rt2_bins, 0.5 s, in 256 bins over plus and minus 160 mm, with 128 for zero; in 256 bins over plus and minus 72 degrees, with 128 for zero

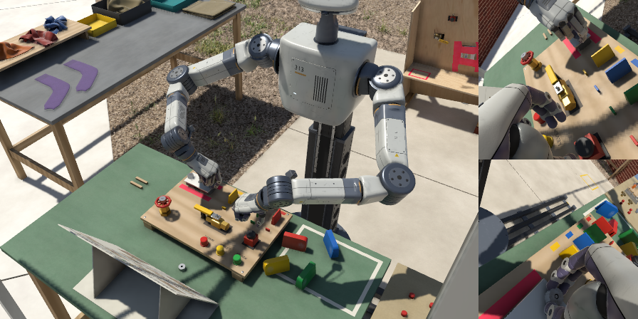R 435 -225 924, 0 -1 -100, -33 94 -1, 13, tips 14 33 124, 24 59 125, 6 62 125, -10 40 60, -21 40 55. L 550 30 992, 0 -1 -100, 0 100 -1, 41, tips 15 -19 124, 24 -75 126, 7 -74 125, -10 -40 66, -22 -39 60. Base. Camera 1294 532 2013, -61 -44 -65, -57 82 -3

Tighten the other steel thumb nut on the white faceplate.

0 127 129 128 128 128 40 255 128 128 128 128 128 128 128 128 128 128 129 126 128 129 126 128 128 128 128 128 128 147 128 128 128 128 128 128 128 128 128 128 128 128 128 128 128 128 128 128
